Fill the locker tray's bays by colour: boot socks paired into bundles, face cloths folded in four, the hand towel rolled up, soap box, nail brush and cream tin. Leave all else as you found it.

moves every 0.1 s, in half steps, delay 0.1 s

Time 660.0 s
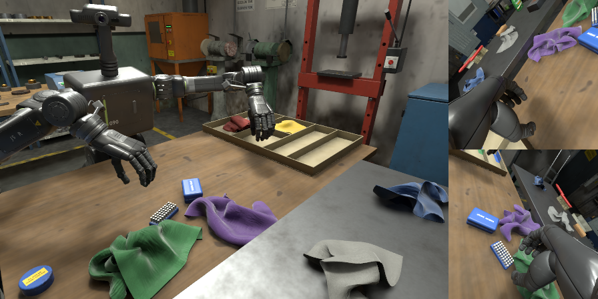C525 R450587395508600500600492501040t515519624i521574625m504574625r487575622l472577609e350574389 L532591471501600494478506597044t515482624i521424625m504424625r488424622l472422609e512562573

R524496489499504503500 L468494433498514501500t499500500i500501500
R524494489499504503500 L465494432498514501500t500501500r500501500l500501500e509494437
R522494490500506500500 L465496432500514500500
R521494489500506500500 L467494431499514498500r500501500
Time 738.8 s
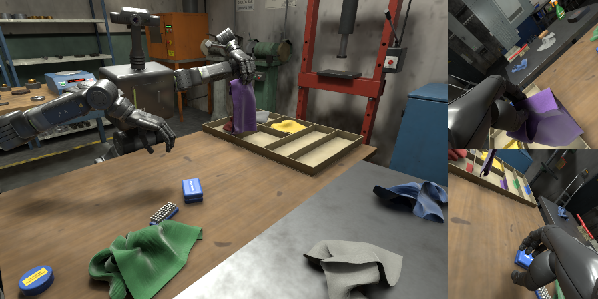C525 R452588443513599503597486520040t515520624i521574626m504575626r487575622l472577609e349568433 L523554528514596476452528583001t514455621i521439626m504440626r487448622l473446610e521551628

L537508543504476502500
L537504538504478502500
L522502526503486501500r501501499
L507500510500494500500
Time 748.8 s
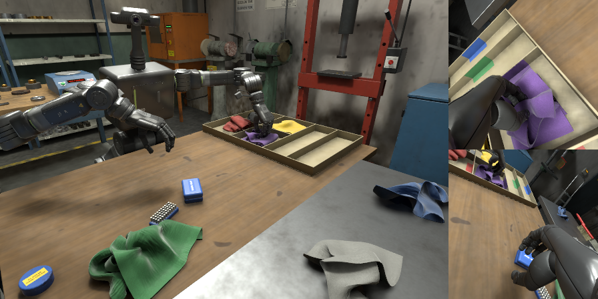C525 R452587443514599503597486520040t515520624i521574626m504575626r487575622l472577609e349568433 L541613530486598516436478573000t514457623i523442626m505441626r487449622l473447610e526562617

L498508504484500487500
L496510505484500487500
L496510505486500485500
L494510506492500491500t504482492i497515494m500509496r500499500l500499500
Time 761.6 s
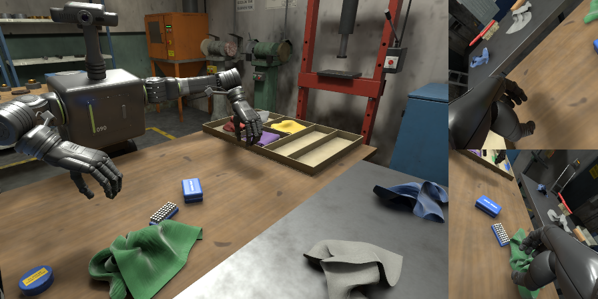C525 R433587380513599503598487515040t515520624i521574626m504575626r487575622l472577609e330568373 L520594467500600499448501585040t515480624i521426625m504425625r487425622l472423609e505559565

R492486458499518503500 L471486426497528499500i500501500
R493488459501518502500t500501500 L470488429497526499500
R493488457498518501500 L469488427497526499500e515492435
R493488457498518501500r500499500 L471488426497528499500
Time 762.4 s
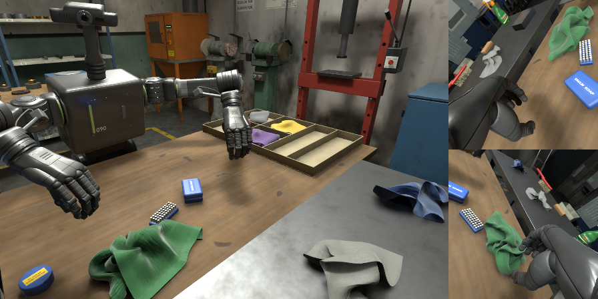C525 R431583361510600500599490489038t515520624i521573626m504574626r487574622l472576609e330566373 L508590434500600496485504599038t515480624i521427625m504427625r487426622l472424609e511558536

R494488458499518503500 L474484426496526498500t500496500i500502500m500501500
R493488459498518501500 L475486428496526498500t500499500i500501500e491494424
R493490459499518503500 L472488428497526499500e487494425
R494490461499516503500 L472488435497526499500
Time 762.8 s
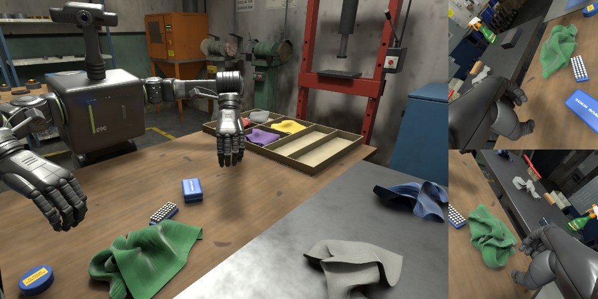C525 R429581352508600499597492476036t515521624i521572626m504573626r487573622l472575609e331565373 L503588418500600494504506600035t515478624i521428625m504428625r487427622l472425609e510558521

R496494476500510500500 L481494460497516499500
L494496487
hold
R501494504 Lm500499500
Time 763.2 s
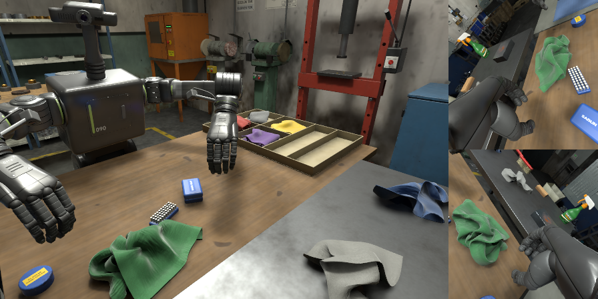C525 R429581346507600499595493469036t515521624i521572626m504573626r487573622l472575609e332564373 L499587408499600494516506598036t515479624i521428625m504428625r487427622l472425609e508557511

hold
hold
hold
hold
L499498503
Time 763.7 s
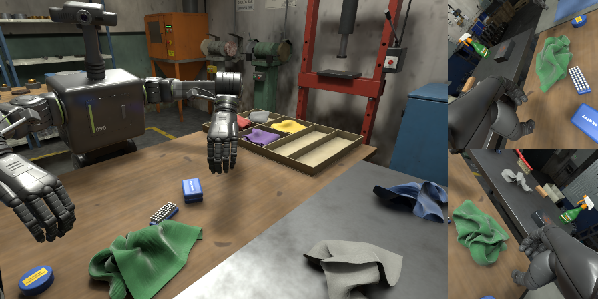C525 R429580346507600498595492469036t515521624i521572626m504573626r487573622l472575609e332564373 L499586408499600493516507598036t515479624i521428625m504427625r487427622l472425609e508557511

hold
R501496502
hold
R507500503497494499500m500499500 L498502497500504500500m500501500r500501500
R517508501494482499500 L494508487500508500500
R525514498493472500500 L490514480500512500500
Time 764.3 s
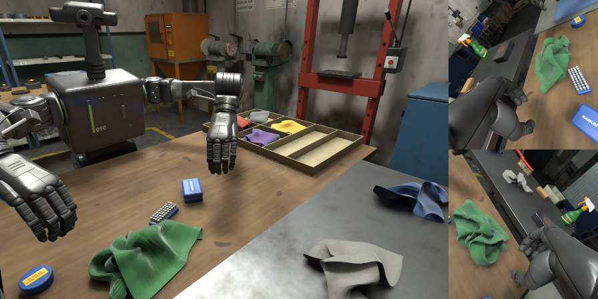C525 R430581346508600497596492472036t515521624i521572626m504572626r487573622l472575609e333564372 L499587408499600493518507598036t515479624i521428625m504427625r487427622l472425609e508558510

R527514494490470499500 L487516477500514500500
R527512497492470498500 L487514477500514500500t500499500i500501500l500501500
R526510500492470498500 L487514480500512500500
R526510500492468498500t500501500i500499500l500499500 L487512480500512500500
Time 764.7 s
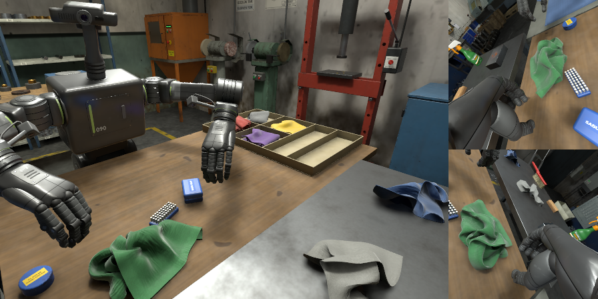C525 R435584344509599494599490494036t515521624i521572626m504572626r487573622l472575609e338566372 L497590402498600494527506596035t515478624i521428625m504428625r487428622l472425609e506560504

R528510499492468498500e533502495 L487512480500514500500
R528510496492470498500 L490512478500514500500m500501500
R528510496492470498500 L489514476498514501500
R527512497492470498500m500499500r500499500 L487514477498512501500
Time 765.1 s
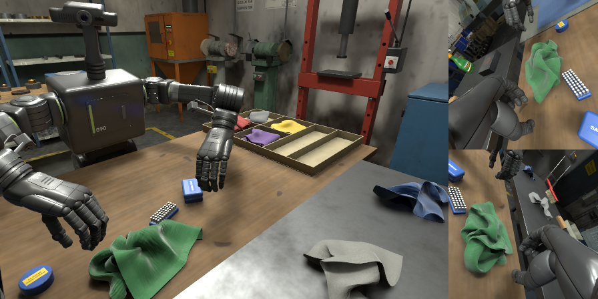C525 R441587343512599490598490517035t515522624i521571626m504572626r487573622l472574609e344567371 L494594397498600495536506593034t515478624i521429625m504428625r487428622l472426609e504562498

R527514497490468499500 L487514477499512498500
R525512498490470499500 L487512480499512498500r500501500l500501500
R528510499492470498500 L484512479500514500500
R527510497492470498500 L486514478500514500500
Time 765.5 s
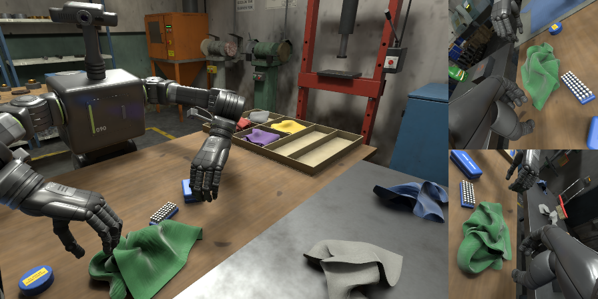C525 R447590342516598487592491539034t515522624i521571626m504571626r487572622l472574609e352568370 L491597392497600494545506589034t515478624i521429625m504429625r487428622l472426609e501564492

R528512496491468497500 L486514478500514500500
R529516498492468498500t500501500i500499500l500499500 L487514480500512500500t500498500i500501500m500501500r500501500l500501500
R531518499492470498500 L488514482500512500500t500493499i500503499m500502499
R532524501492472498500 L488518482500512500500t500498500i500501500m500501500
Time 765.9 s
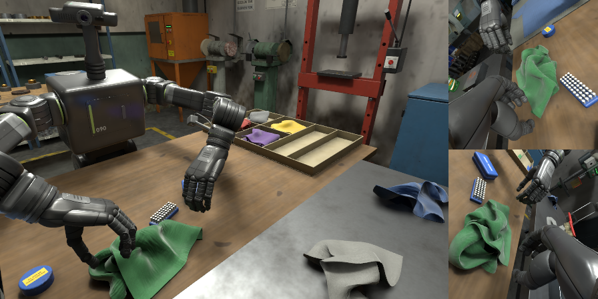C525 R453594341520597486580492560034t515522625i521571626m504571626r487572622l472574609e363569371 L488600387496600495554506584033t515477624i521429625m504429625r487429622l472427609e496565485

R531534504493472497500 L489522483499510498500t500501500
R533542507496472498500r500499500 L490526485499508498500
R537548509496472498500 L491530487500508500500
R537546509495472496500 L490530488500508500500
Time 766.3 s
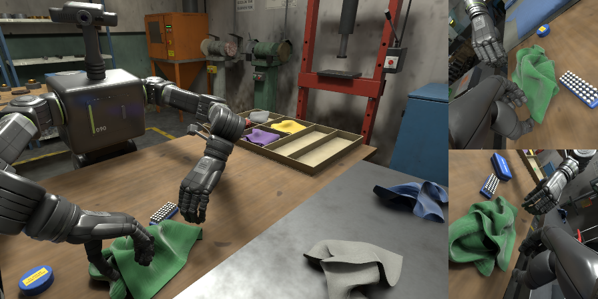C525 R459600341525596487568493573033t515523625i521571626m504571626r487572622l472573609e374570374 L487605383497600495559506581031t515476624i521430625m504430625r487429622l472427609e491567479

R532542508495476496500 L492526491500506500500
R527536509496480498500 L493522493499506498500
R515522509497486499500 L495512496
hold
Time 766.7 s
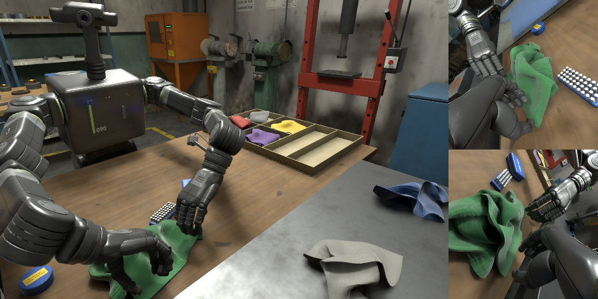C525 R467611342529595490552493585033t515523625i521571626m504571626r487571621l472573609e390569380 L485612380496600496563506577032t515477624i521430625m504430625r487429622l472427609e487569475

R498498504
L498498504
hold
hold
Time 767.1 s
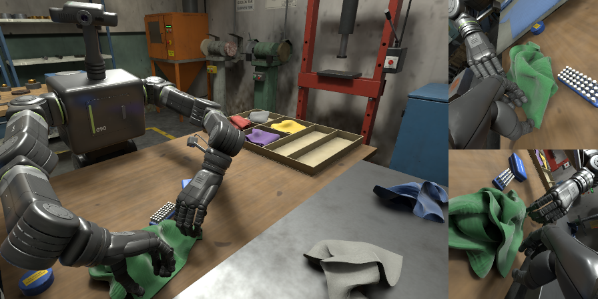C525 R468611342530595490551494586033t515523625i521571626m504571626r487571621l472573609e394566382 L485612380497600496563506577032t515477624i521430625m504430625r487429622l472427609e487570474

hold
hold
L499494506
hold
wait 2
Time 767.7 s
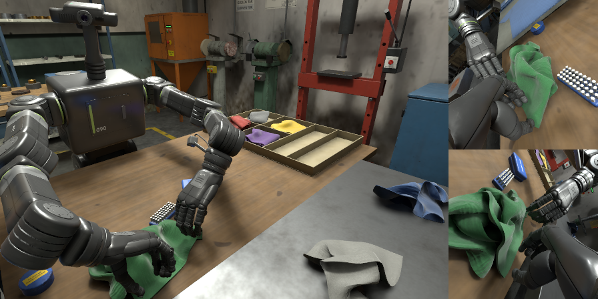C525 R468611342529595490551494586033t515523625i521571626m504571626r487571621l472573609e394566382 L485612380497600495563506577032t515477624i521430625m504430625r487429622l472427609e487570474

R497504507 L499506503
R495514508 L498516501e494502494
R494520506 L497522502
R496520505 L497520502
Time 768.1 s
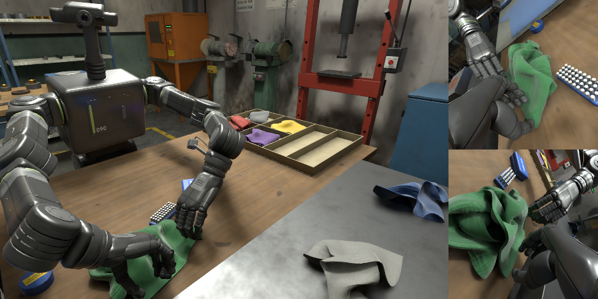C525 R467614342529595489551494586033t515523625i521571626m504571626r487571621l472573609e394568382 L485614380497600496563506577032t515477624i521430625m504430625r487429622l472427609e487570474

R497518507 L497520502
R498518508 L497518502
R497510507
R497508507 L499506503t500499500
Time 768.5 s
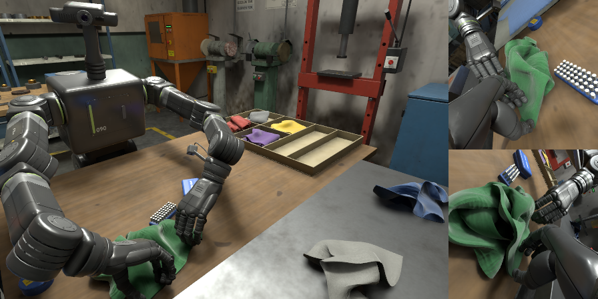C525 R467617342530595489551494586033t514523624i521570626m504571626r487571621l472573609e393570382 L484618379497600495563506577032t514477624i521430625m504430625r487429622l472427609e486572474

Li501500500
hold
Rt501503500i500498500m500497500r500498500l500497500 Lt501498500i500502500m500502500r500502500l500503500
Rt502506499i500497499m500498499r500494500l500493500 Lt501496500m500501500r500506500l500506500
Rt502513498i500493499m500496499r500494500 Lt501488498i500506499m500503499
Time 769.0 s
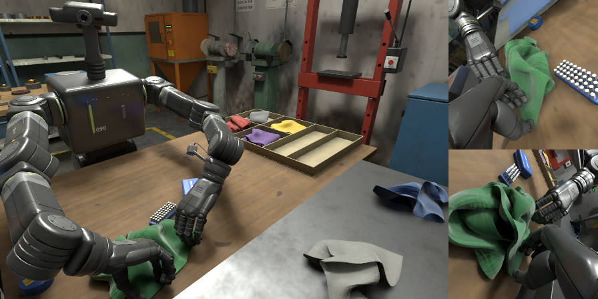C525 R467617342530595489551494586033t514523624i521570625m504571626r487571621l472573609e394570382 L484618379497600495563506577032t514477624i521431625m504430625r487429622l472427609e486572474

Rt503517496i500491498m500496499r500495500 L501506502t502480495i500510498m500505498r500505500l501504500
Rt503517496i500491498m500496499l500498500 Lt502479493i500511497m500507498l501503500
R496504505t502515496i500490498m500495499r500497500l500497500 L499504503t502484495i499510498m500506499r500503500l500503500
Rt501507498i500493499r500497500l500497500 Lt501493499i500506499r500503500l500503500
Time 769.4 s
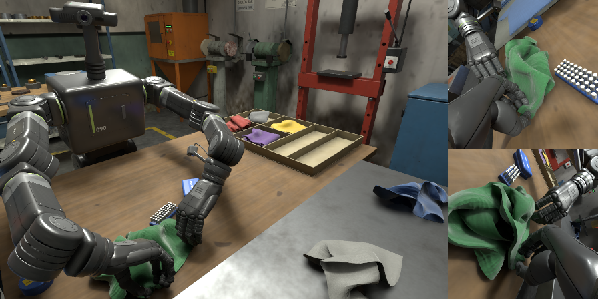C525 R467617343530595489551494586014t515536622i520564624m504566624r487564621l472567609e394570382 L484618379497600495563506577013t516463621i521437624m504435624r487436622l472433609e485572473

Rt501506498i500493499m500496500r500496500l500496500 L501502504t501493498i500507498m500504499r500503500l500503500
R496504505t501505499m500497500r500496500l500497500 Li500507498m500504499r500503500l500503500
Rt501508497i500491498m500496499l500497500 Lt501492497i499509498m500505499r500503500l500503500
R496504505r500497500l500497500 L499502503
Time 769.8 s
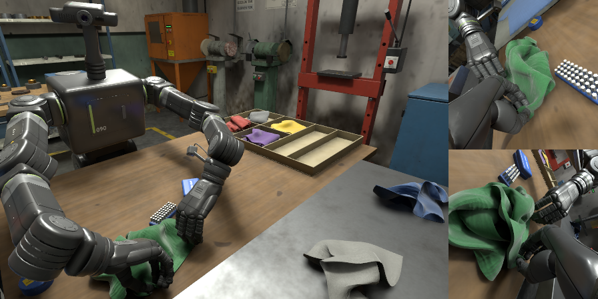C525 R467617343530595490551493586004t516542621i520561624m504561624r487561622l472563609e393571382 L484618379496600495563506577004t516457620i521439624m504438624r487439622l473437609e485572473

Rt500506498i500492498m500497500 Lt500493498m500505499r500502500l500502500
Rt501512495i500489497m500496499 Lt501486494i500511496m500507498r500502500l500502500
R497504502t501513495r500499500l501499500 L501504502i500511496r500502500l500502500
Rt502518492i500486495m501494498r500498500l500498500 Lt502482492i500514495m500508497r500502500l500502500
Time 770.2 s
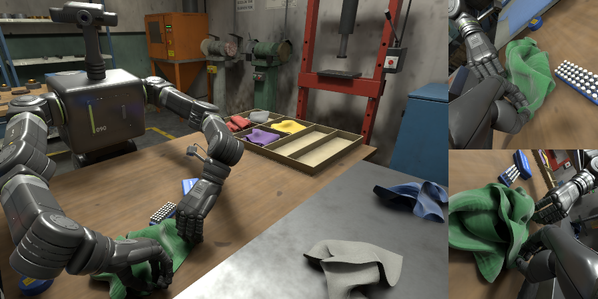C525 R468617343530595490551493586002t516542621i520560624m504559624r487557622l472559609e392571381 L484618379496600495564506577003t516458621i520441625m504439624r487442622l472440609e485572473

R497504502t502519491i500485495 Lt502481492
Rm500493498l500498500 Lt502481491i499514495r500501500l500501500
R497504502t502519490i499484494r500499500 L499504503t502481491i499515494m501508497r500501500l500501500
Rt502520490i499484494m500493497r500499500l500499500 L498504501t502481491m501509497r500502500l500501500
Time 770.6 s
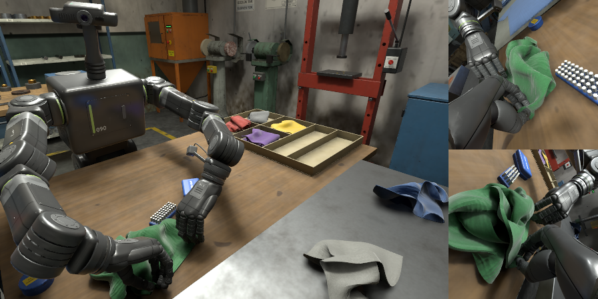C525 R468617344530595490551493586001t517543621i521559625m504559624r487555622l472557609e392571381 L484618379496600495563506577002t517457621i521441625m504440625r487444622l472442609e485572473

Rt502521490m501493497r500498500l500499500 Ll500501500
Rl500499500 Lt502480491l500501500
Ri500483494 Li499516494
Rm500492497l500499500 Ll500501500
Lm500509496
R496492501 L499492503t501479490i498517494r500501500
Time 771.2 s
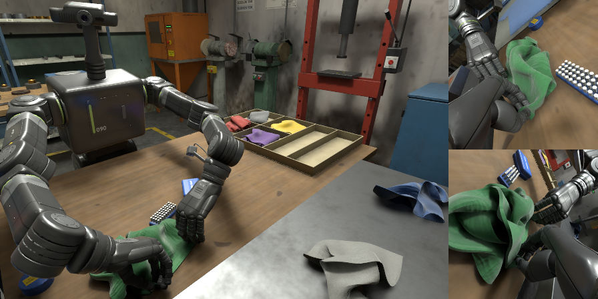C525 R468617344530595490551493586000t517543621i521559625m504558625r487553622l472556609e392571381 L484618378496600495563506577001t517457621i522441625m505441625r487446622l472444609e485572472

R494470502t501522490r500499500l500499500 L499468503
R494448502i498483493 L502448503m500510496l500501500
R493438504t501522489i498482493m501492497 L503436505500500500500t502478489i499518493r500501500
R490440507501504502500t501522489i498481493r500499500l500499500 L505438511498498501500l500502500
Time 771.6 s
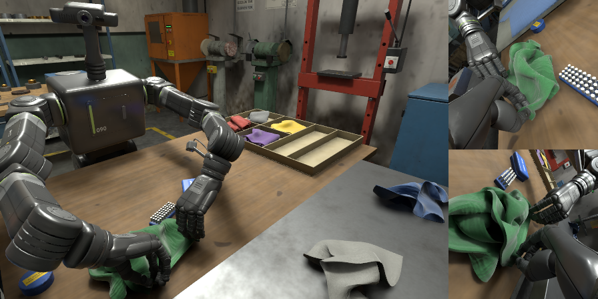C525 R467614343530595490551493586000t518544622i522559625m503557625r487553622l472555609e390570380 L484614378496600495563506577001t516457622i520441625m504441625r487447622l472445609e485569472

R486444504504510502500e475478488 L508444512498492501500i500518493m501510496r500501500
R482448502507516503500e469484485 L510448512498488501500
R478450500505518504500i500480492m501491496r500499500 L511452510497488502500
R478448500505518504500t502523489 L511452510497488502500t502477489e514476515
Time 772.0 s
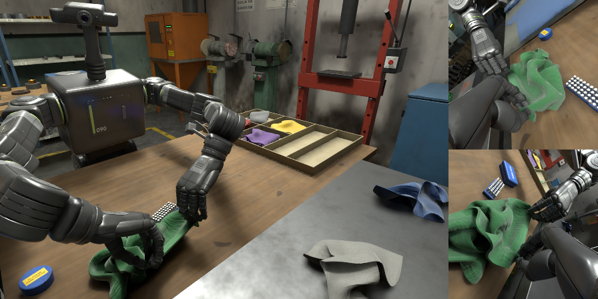C525 R466602344528595490555493583000t517544622i520560626m504557625r487552622l472554609e385566377 L485602379496600494561507579001t516457622i520441626m504441626r487448622l472446609e488564475

R478450500506518506500 L511454514498488504500m500512495r500501500
R480452499508518505500l500499500 L513452516498486501500i499519493
R477452498506520506500t501523488r500499500 L514454517498486501500
R477452498506520506500i496476491m500494498l500498500 L513452516498486501500l500501500
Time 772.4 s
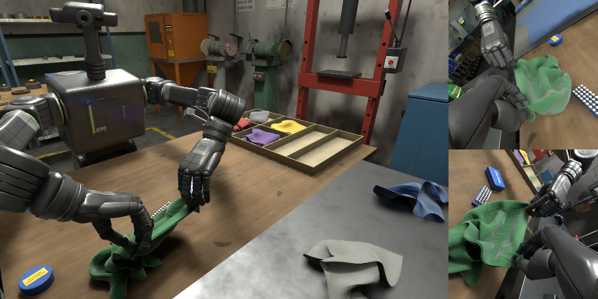C525 R462590344524597492566490574000t518547621i523563627m504554624r487551622l472553609e379563375 L487591380495599491553510584002t516456622i521441626m504439627r487449622l472447609e491560478

R483450504508518502500t502514492 L503450512497488502500t503476488i499520492m501511495r500501500
R484450505510520501500t499488506i499498500m500503503r500498500l501497500 L500448512495488503500
R484450505510520501500t500491506i503494500m500500503r500499500 L500448512495488503500
R484448505511520502500t500492505i503493500m500500502r500501500l500502500 L500450512495488503500l501501500
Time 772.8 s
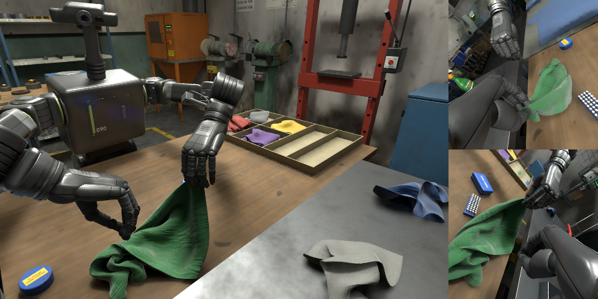C525 R458580343521598494576488563000t515551620i518558626m504550623r487550622l472551610e374561373 L488581382494599489545513588000t518457622i525442626m504443626r487450622l472447609e494556483

R483450506511520502500t500497501i500493498 L500450512496488501500e507474515
R483452506511520502500t501511496i499489496m500496498 L500450512496488501500i494518492e506472513
R483452506510520501500t502518492i499487494m501495497l500501500 L500448512495488503500e505474516
R487460506507516500500t504529485i498481492m501492496 L499460510497492502500
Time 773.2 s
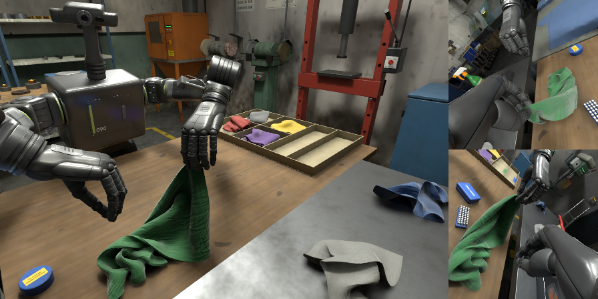C525 R454570344519598499585484550000t515545624i521554626m504550625r487551622l472553609e370557372 L489571384495599485537516592000t518457622i524442626m505443626r487450622l473448609e496551486

Rt503526487i498482492 L500480507498496501500i499520492
Rt503526486
Rt502518491i495487494m500494497 L501500502
R499498503t503516492i496488494m500495497
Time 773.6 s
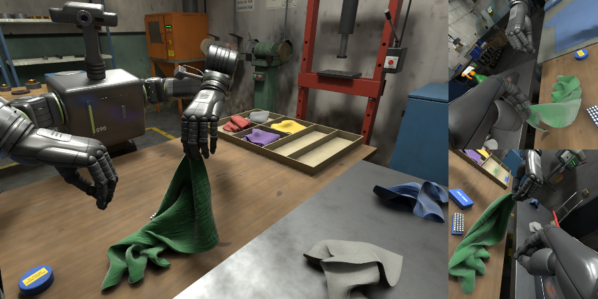C525 R453565344519598501588483544000t515551622i524551626m504549625r487551622l472553609e368556372 L489566385494598483533518593000t518457622i525442626m504444626r487450622l473448609e497548488

Rt503516492 Li494518492r500501500
hold
R497496507t504520490i496485494m501494497
Rt504521489i496484493m501493497e497492499 Li498519492
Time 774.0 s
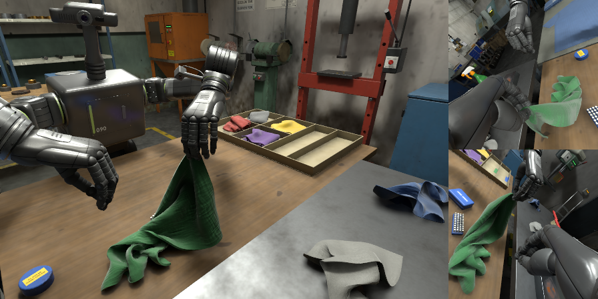C525 R453565344519598501588483544000t515551622i523552625m504549624r487551622l472553609e368556372 L488566385494598483533518593000t516457622i522442626m504444625r487451622l473448609e497548488

Rt504520490i497484493
R499496503t504515492i500484493m501494497
Rt504514493i502484494m501495497
Rt503515493
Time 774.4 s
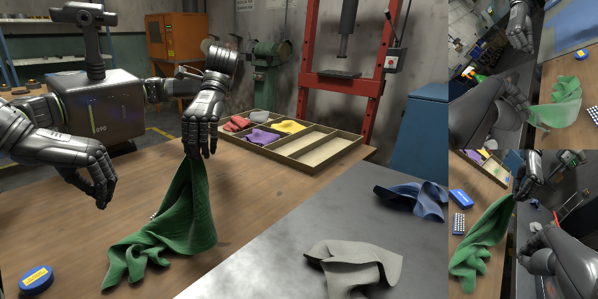C525 R452565345519598501588483544000t514551622i519555626m504549625r487551622l472553609e367555372 L489566385494598483533518593000t516457622i522442626m504444625r487451622l473448609e497548488

Rt504519490i498483493m500494497
Rt503519490
Rt503517491i496486494
Rt502512494i495492496m501495498
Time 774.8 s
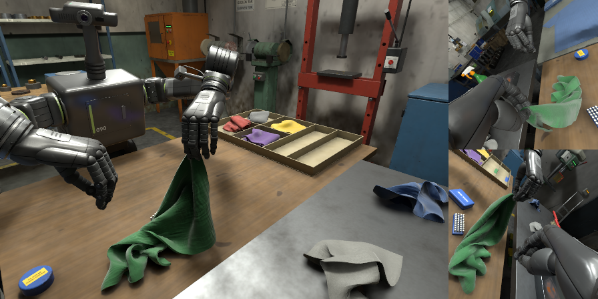C525 R452565344519598501588483544000t515553621i525549625m503549625r487551622l472553609e367555372 L489566385494598483533518593000t516457622i522442626m504444625r487451622l473448609e497548488

hold
Ri496491496
Rt503511494m501495497
Ri498489495
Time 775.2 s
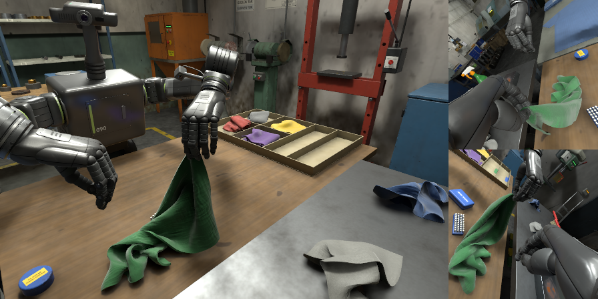C525 R452565344519598501588483544000t514556620i522550625m503549625r487551622l472553609e367555372 L489566385494598483533518593000t516457622i522442626m504444625r487451622l473448609e497548488

Rt504510495i499489495
Rt504512494i499488495m501494497
Rt504513493i498488495
Rt504512494i497489495
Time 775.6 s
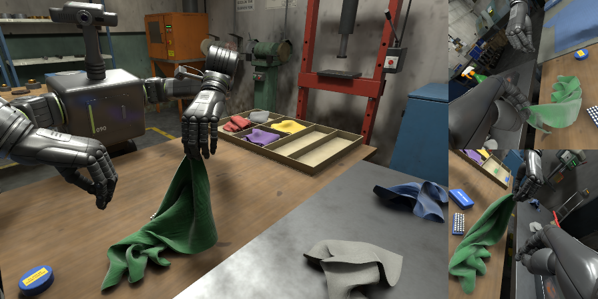C525 R452565344519598501588483544000t514556620i522549625m503549625r487551622l472553609e367555372 L489566385494598483533518593000t516457622i522442626m504444625r487451622l473448609e497548488

Rt503509496i497491496m501495498
Rt504508496
Rt504507497i499491496m502495498
Rt504505497i499492496m502496497
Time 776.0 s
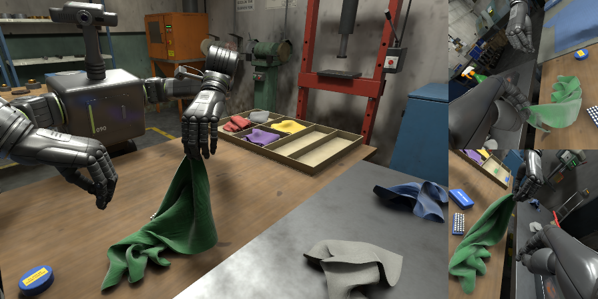C525 R452565344519598501588483544000t513556620i521550625m503550625r487551622l472553609e367555372 L489566385494598483533518593000t516457622i522442626m504444625r487451622l473448609e497548488

Rt504506497
Rt504509495i499490495m501494497
Rt505516490i498486493m501492496
Rt505516491
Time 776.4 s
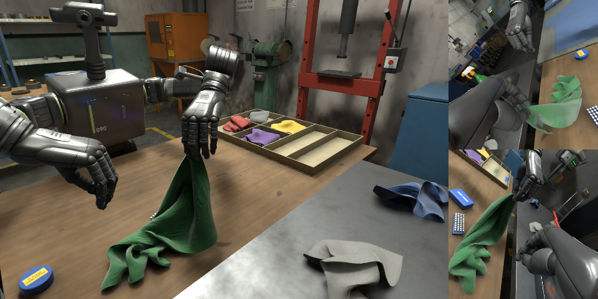C525 R452565344519598501588483544000t514556619i521550624m504550625r487551622l472553609e367555372 L489566385494598483533518593000t516457622i522442626m504444625r487451622l473448609e497548488

Ri496487494
Rt503512493i495494497
Rt503510494m501496498
Rt503509495i496494497
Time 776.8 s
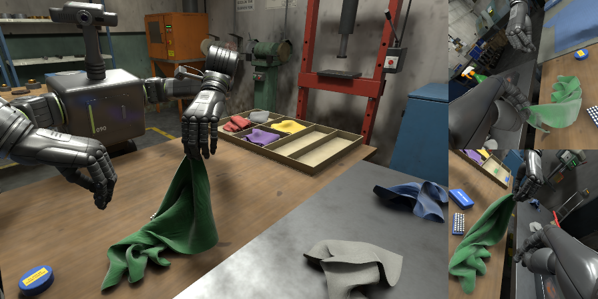C525 R452565344519598501588483544000t514561617i523546623m504547623r487551622l472553609e367555372 L489566385494598483533518593000t516457622i522442626m504444625r487451622l473448609e497548488

Rt504510494i498490495
Rt504511493i499489495
Rt504511493
hold
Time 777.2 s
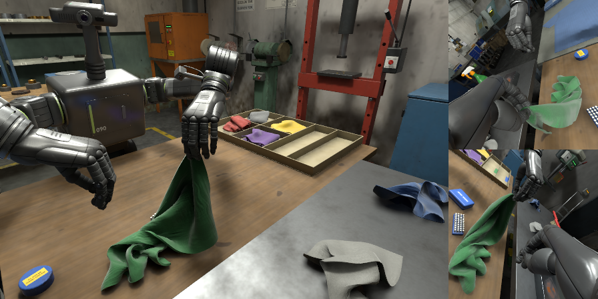C525 R452565344519598501588483544000t512560617i519546623m504543620r487551622l472553609e367555372 L489566385494598483533518593000t516457622i522442626m504444625r487451622l473448609e497548488

hold
hold
hold
hold
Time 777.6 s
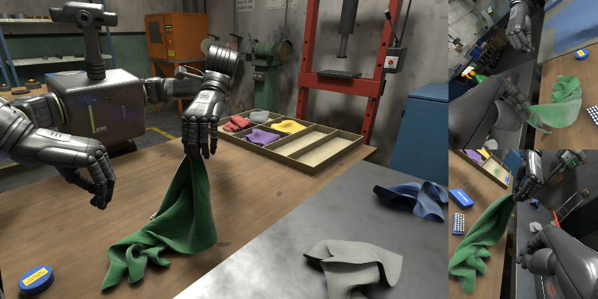C525 R452565344519598501588483544000t512559618i519545623m505541620r487551622l472553609e367555372 L489566385494598483533518593000t516457622i522442626m504444625r487451622l473448609e497548488

hold
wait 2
R498490504 L501490504
R496478505e514494507 L500480507e492504491
R497464507e520484513 L500466507499500498500e483498489
